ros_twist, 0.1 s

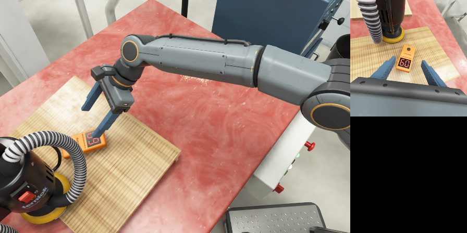R 382 810 1051, -20 58 -79, 92 38 5, 87. Camera -42 619 1732, 53 -7 -85, -8 -100 3

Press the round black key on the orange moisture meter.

twist: {linear: {x: 0.047, y: -0.121, z: 0.086}, angular: {x: -0.11, y: -0.09, z: -0.16}}
gripper: {position: 0.102}
